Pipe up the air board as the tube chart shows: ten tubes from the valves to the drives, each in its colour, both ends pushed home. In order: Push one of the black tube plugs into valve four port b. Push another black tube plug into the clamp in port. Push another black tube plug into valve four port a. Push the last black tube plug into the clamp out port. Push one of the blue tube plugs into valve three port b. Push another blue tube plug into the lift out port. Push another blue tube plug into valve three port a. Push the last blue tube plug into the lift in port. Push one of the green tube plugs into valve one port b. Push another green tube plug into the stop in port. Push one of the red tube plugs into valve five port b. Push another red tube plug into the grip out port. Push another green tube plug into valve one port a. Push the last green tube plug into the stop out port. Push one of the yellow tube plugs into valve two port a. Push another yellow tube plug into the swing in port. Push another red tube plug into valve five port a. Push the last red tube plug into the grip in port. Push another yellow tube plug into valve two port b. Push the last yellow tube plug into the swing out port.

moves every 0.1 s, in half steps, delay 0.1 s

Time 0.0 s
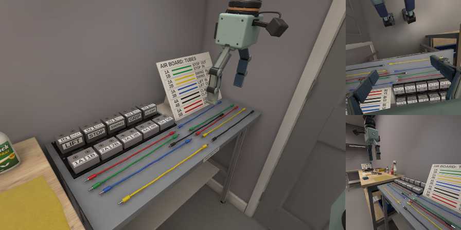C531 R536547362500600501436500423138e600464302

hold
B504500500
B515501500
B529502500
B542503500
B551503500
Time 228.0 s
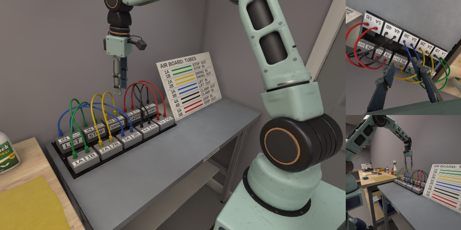C531 R455565416495600502490502401050e536484374

R573452503
R561460504499504498500
R537472498
hold
R502498499
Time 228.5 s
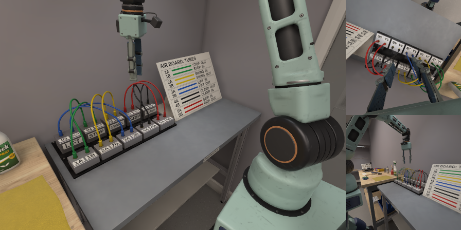C531 R470552414500600502487502401050e545476366

hold
R500500500
hold
hold
hold
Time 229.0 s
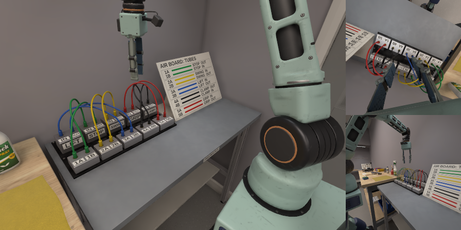C531 R470551414500600501487501401050e545476366

hold
hold
hold
hold
hold
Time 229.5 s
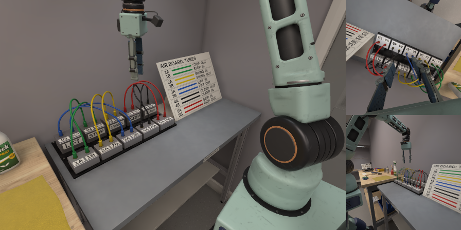C531 R470552414500600501487501401050e545476366

done
